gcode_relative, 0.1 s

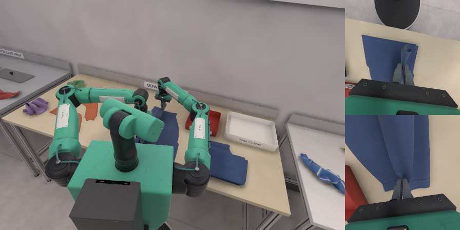R 773 -78 92, 0 0 -100, 27 96 0, 4. L 434 20 184, 1 0 -100, 27 96 0, 7. Base. Camera -331 -134 901, 78 -1 -62, 4 -100 7

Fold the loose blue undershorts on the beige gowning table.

T1 G91 G1 X-0.1 Y-0.4 Z0.1 A0.0 B0.0 C0.0 S0.0
T2 G91 G1 X-0.1 Y-0.4 Z0.1 A0.0 B0.0 C0.0 S7.7
